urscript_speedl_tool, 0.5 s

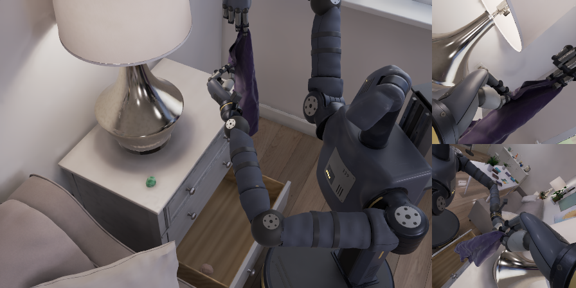R 80 787 1144, -2 100 -9, -15 -9 -98, 0, tips 19 50 120, 28 57 126, 5 40 120, -10 42 56, -22 42 51. L 47 906 1110, 39 -10 91, 92 6 -39, 0, tips 14 -39 125, 24 -48 125, 6 -49 126, -10 -43 56, -22 -41 51. Camera 2007, 1 75 66, 100 -1 0

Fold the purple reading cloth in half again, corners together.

speedl(in_tool([0.001, 0.003, 0.001, 0.00, 0.01, 0.00]), a=5) # right
rq_move(255) # right
set_thumb([0.000, 0.000, 0.000]) # right
set_index([0.000, 0.000, 0.000]) # right
set_middle([0.000, 0.000, 0.000]) # right
set_ring([0.000, 0.000, 0.000]) # right
set_little([0.000, 0.000, 0.000]) # right
speedl(in_tool([-0.001, 0.000, 0.001, 0.00, 0.00, 0.00]), a=5) # left
rq_move(255) # left
set_thumb([0.000, 0.000, 0.000]) # left
set_index([0.000, 0.000, 0.000]) # left
set_middle([0.000, 0.000, 0.000]) # left
set_ring([0.000, 0.000, 0.000]) # left
set_little([0.000, 0.000, 0.000]) # left
